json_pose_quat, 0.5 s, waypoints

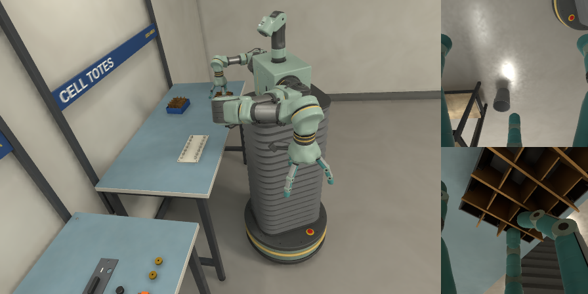R 203 -562 68, 3 5 -100, -91 42 0, 60, tips 0 -87 145, 11 6 145, -14 6 146. L 195 576 302, 0 0 -100, 0 -100 0, 142, tips 0 82 147, 71 -41 147, -71 -41 147. Base. Camera 515 1156 934, -11 -80 -59, -96 24 -14
{"right": {"position": [0.203, -0.562, 0.068], "rotation": [0.024, -0.536, 0.844, 0.013], "gripper": 0.060, "thumb": [0.000, -0.087, 0.145], "index": [0.011, 0.006, 0.145], "middle": [-0.014, 0.006, 0.146]}, "left": {"position": [0.195, 0.576, 0.302], "rotation": [0.001, -1.000, 0.000, 0.001], "gripper": 0.142, "thumb": [0.000, 0.082, 0.147], "index": [0.071, -0.041, 0.147], "middle": [-0.071, -0.041, 0.147]}, "base": [0.000, 0.000, 0.000]}

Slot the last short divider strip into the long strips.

{"right": {"position": [0.203, -0.562, 0.083], "gripper": 0.062, "index": [0.015, 0.009, 0.147], "middle": [-0.012, 0.007, 0.147]}, "left": {"position": [0.195, 0.576, 0.303]}}
